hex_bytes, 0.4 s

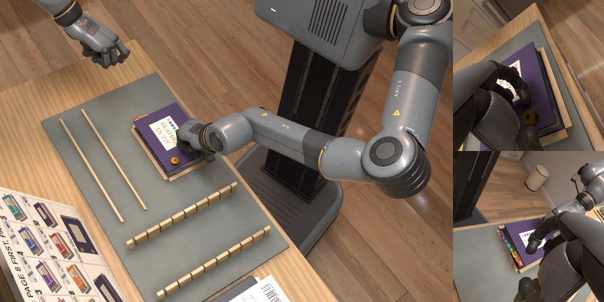R -231 917 863, 0 100 0, 93 0 -36, 18, tips 17 22 108, 26 70 109, 6 44 75, -13 40 66. L -4 1046 704, -1 100 2, 71 2 -71, 19, tips 17 -22 107, 26 -70 109, 6 -44 74, -13 -40 67. Camera 1091, 5 83 56, 100 -6 0

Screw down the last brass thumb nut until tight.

7FF800800800800800D038008008008008008008008008008008008007F380C7FF7F47F4493CE0800800800800800800800800800800800800
